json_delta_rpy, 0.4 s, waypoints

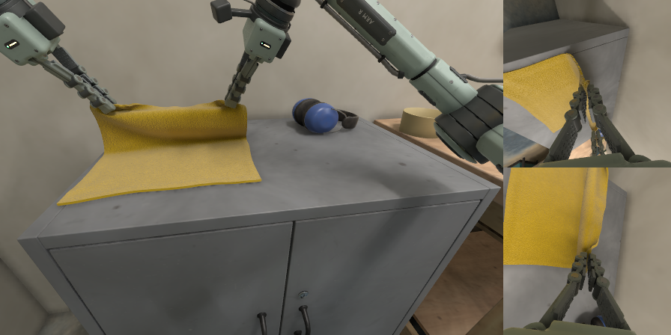R 635 -48 118, 39 38 -84, 92 -6 39, 4. L 629 203 120, 39 -37 -84, 92 8 39, 4. Camera 157 -14 219, 86 -13 -50, -16 -99 0

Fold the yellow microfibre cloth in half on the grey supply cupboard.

{"right": {"position": {"x": -39.4, "y": -2.8, "z": -5.2}, "rotation": {"roll": -4.5, "pitch": -3.8, "yaw": 9.9}, "grip": 0.05}, "left": {"position": {"x": -38.8, "y": 2.0, "z": -5.0}, "rotation": {"roll": 4.3, "pitch": -4.0, "yaw": -10.3}, "grip": 0.00}}
